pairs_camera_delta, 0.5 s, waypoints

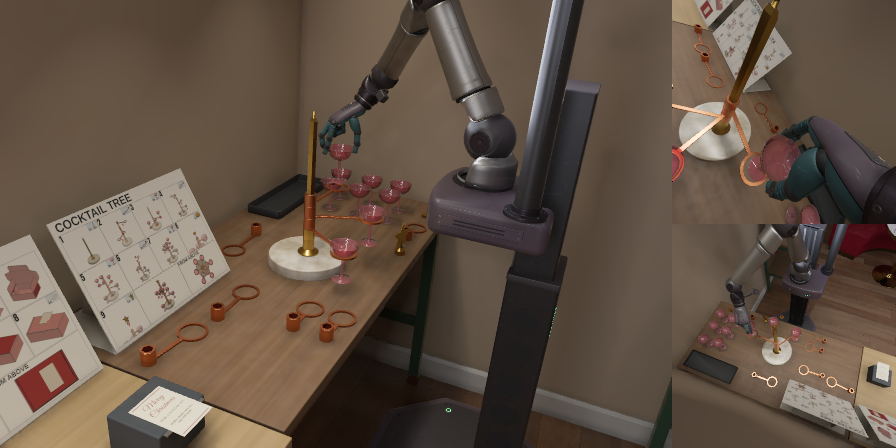R 16 -216 1681, -5 91 40, -99 2 -17, 69, tips 15 8 125, 23 95 127, 6 88 125, -10 43 56, -22 42 51. Base. Camera 775, 6 -91 -41

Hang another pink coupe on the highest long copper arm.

position x=-1 y=+5 z=+2 rotation rx=-0.8 ry=+0.0 rz=+0.0 grip=-14 thumb thumb_x=-1 thumb_y=+9 thumb_z=+0 index index_x=+0 index_y=+1 index_z=+0 middle middle_x=+0 middle_y=-10 middle_z=-1 ring ring_x=+0 ring_y=+0 ring_z=+0 little little_x=+0 little_y=+0 little_z=+0 | base forward=+0 left=+0 turn_left=+0.0
